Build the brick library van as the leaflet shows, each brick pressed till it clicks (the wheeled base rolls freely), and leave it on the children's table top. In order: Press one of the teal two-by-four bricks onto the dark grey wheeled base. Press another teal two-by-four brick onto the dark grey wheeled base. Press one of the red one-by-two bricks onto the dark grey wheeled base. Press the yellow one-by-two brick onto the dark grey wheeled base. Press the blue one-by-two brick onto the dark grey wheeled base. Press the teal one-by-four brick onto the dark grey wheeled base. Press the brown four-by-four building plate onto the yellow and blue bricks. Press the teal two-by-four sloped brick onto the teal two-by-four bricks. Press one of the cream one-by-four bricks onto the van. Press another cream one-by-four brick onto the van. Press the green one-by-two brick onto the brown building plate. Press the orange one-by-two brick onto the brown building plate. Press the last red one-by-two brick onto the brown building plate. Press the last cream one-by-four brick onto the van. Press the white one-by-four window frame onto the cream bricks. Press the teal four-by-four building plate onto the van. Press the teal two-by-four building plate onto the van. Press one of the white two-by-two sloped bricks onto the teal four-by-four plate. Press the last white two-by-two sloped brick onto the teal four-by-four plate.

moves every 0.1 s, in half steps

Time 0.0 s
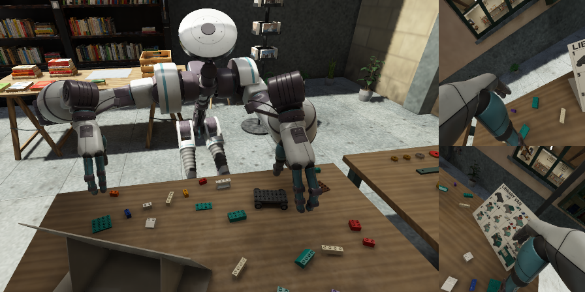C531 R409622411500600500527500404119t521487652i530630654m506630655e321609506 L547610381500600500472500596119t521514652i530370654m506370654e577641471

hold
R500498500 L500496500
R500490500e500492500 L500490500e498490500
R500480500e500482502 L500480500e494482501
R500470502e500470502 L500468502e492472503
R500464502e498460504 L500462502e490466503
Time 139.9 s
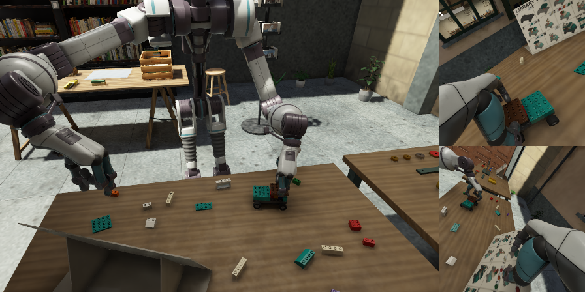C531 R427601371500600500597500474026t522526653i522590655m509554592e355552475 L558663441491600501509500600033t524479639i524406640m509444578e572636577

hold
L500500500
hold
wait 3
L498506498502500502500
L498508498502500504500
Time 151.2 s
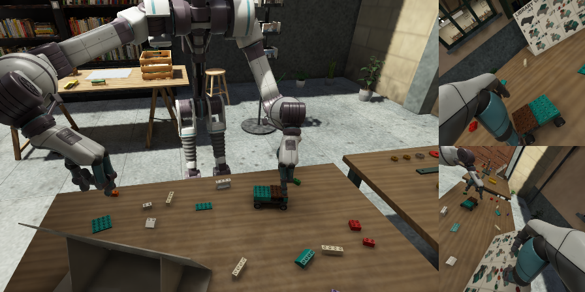C531 R427601371500600500597500474026t522526653i522590655m509554592e355552475 L560652441501600500510500599081t521513652i522378655m509446592e575634573

L506492412499530490500t500492501i500507500
L509512378499538488500t500490501i500506499
L513520365495542487500t500490500i500504498
L515524361493542487500t500490500i500505499
L517526361491542487500t500490500i500502499e491436379
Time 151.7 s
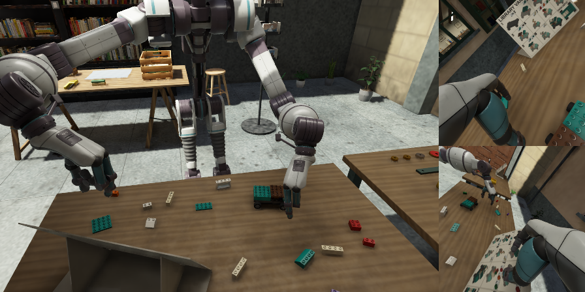C531 R427602370499600500597501474026t522526653i522590655m509554592e355552475 L563654412511599497540499592061t522499653i522389655m509446592e580622547

L515528365491542487500t500494500i500504500e479432378
L510530370489542489500t500499500i500501500
L507532382489540489500t500494500i500508500m500500499
L506528394489536491500t500499500i500501500m500500501
L502528430491524493500t500499500
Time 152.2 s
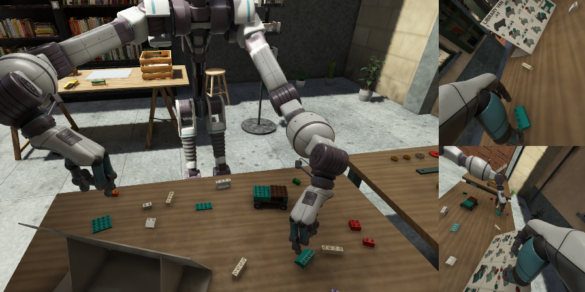C531 R427601370500600500597500474026t522526653i522590655m509554592e355552475 L567662379517597484571499571050t522491653i522395655m509446593e573603517

L501536470t500501500m500500501
L500532498
L502514502
hold
hold
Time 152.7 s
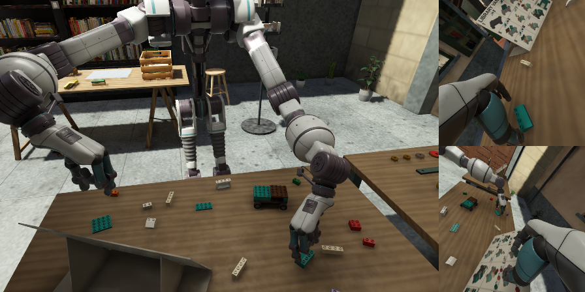C531 R427601371500600500597500474026t522526653i522590655m509554592e355552475 L567666377517597482572500569052t522492653i522393655m509446593e569600513

hold
hold
hold
hold
hold
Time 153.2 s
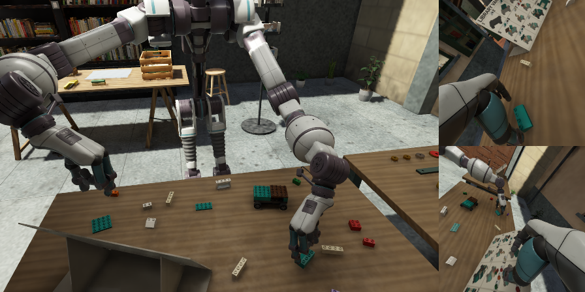C531 R427601371500600500597500474026t522526653i522590655m509554592e356552475 L567667377517597482572500569052t522492653i522393655m509446593e569600513

hold
L502510502
L504522502
L504532504
L504534502
L502532500
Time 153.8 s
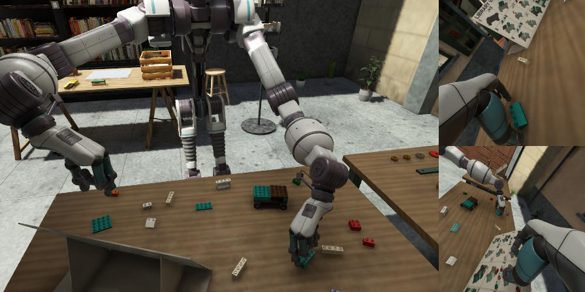C531 R427601371500600500597500474026t522526653i522590655m509554592e356552475 L567671378517597482572500569052t522492653i522393655m509446593e568600512

L500528498
hold
L500504500
hold
Lt500498500i500502500
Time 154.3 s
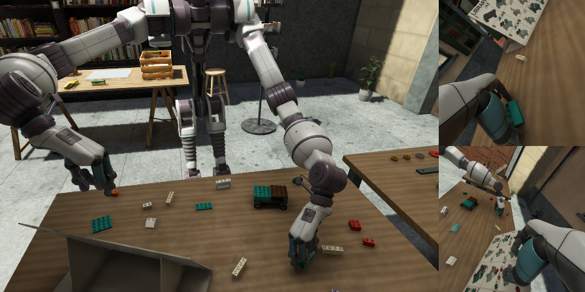C531 R427601370500600500597500474026t522526653i522590655m509554592e356552475 L567676377517597482572500569052t522492653i522393655m509446593e567600511

Lt500494500i500505500
Lt500491500i500508500
Lt500489500i500510500
Lt500489500i500511500
Lt500493499m500500499
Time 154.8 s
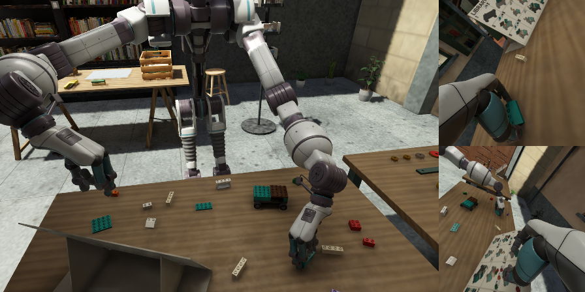C531 R427601370500600500597500474026t522526653i522590655m509554592e356552475 L567676377517597482572500569039t522483653i522402655m509446593e567600511

Lt501481497i502520497m500501496
Lt502469494i504531493
Lt502468493i505532492m500500496
Lt503464492i506535492m500500496
Li505534492m500500496
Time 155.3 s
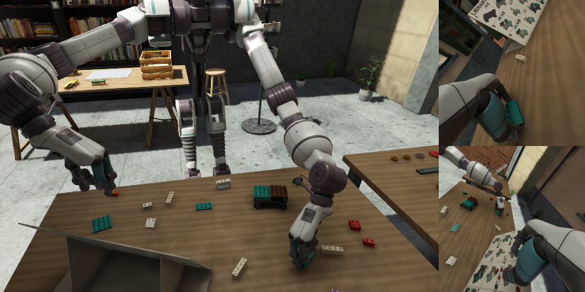C531 R427601370500600500597500474026t522526653i522590655m509554592e356552475 L568676377517597482572500569036t521481653i522404654m509446588e567600511

Lm500500496
Lm500500496
hold
L500490502m500500496
L497470508502498500500
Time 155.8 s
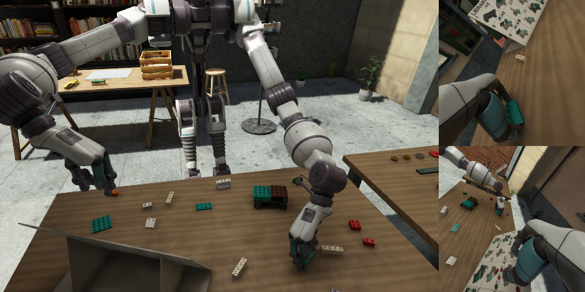C531 R427601370500600500597500474026t522526653i522590655m509554592e356552475 L567675378517597482572500569036t522481653i521404654m509446582e567600512

L490460525502492500500
L477466552500484500500m500498498
L469478575500476500500
L459474593500470502500
L452464604500466502500
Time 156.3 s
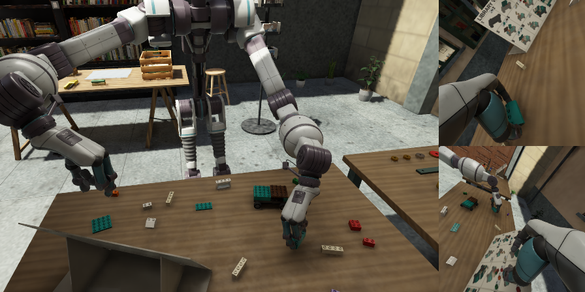C531 R427601371500600500597500474026t522526653i522590655m509554592e356552475 L562667391520597485561500579037t522481653i521404654m509444579e573614530

L447466622500462500500
L440468631502460500500e479576617
L439466635502460500500e464570611
L441464633502460500500
L446466626502460498500
